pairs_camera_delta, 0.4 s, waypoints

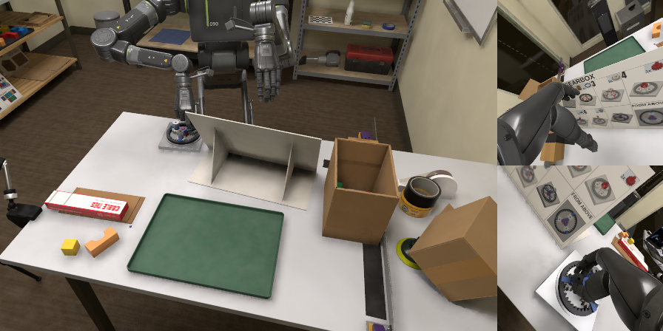R -225 -165 1370, -1 73 68, 11 68 -73, 16, tips 15 31 124, 24 62 125, 6 62 125, -10 43 56, -22 42 51. L 37 -242 1106, -2 74 68, -11 -67 73, 96, tips 15 12 123, 21 -106 124, 4 -106 125, -13 -107 122, -28 -104 102. Base. Camera 871, 2 -74 -67

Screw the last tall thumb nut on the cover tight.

R: position x=+0 y=+1 z=-1 rotation rx=-0.8 ry=+21.6 rz=+20.3 grip=-15 thumb thumb_x=+1 thumb_y=+14 thumb_z=-5 index index_x=-1 index_y=-5 index_z=-2 middle middle_x=+0 middle_y=-7 middle_z=-3 ring ring_x=+0 ring_y=+0 ring_z=+0 little little_x=+1 little_y=-1 little_z=+0 | L: position x=+1 y=+1 z=+0 rotation rx=-0.1 ry=+0.0 rz=+0.0 | base forward=+0 left=+0 turn_left=+0.0
